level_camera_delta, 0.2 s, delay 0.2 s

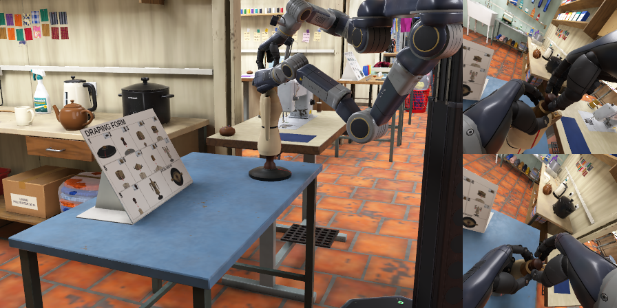R 132 130 1763, 0 100 -1, -75 0 66, 25, tips 14 26 125, 24 66 124, 6 65 125, -10 42 56, -22 41 52. L 131 176 1758, 21 42 88, 97 0 -23, 27, tips 14 -24 124, 24 -65 125, 6 -67 125, -10 -43 56, -22 -42 51. Base. Camera 520, 0 24 97, 100 1 0

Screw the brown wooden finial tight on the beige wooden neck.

R501501501500413499511t501495499i500506501m500507500r500499504l500499503 L501500501500500500485t501478494i499510497m499514494r500500500l500500500
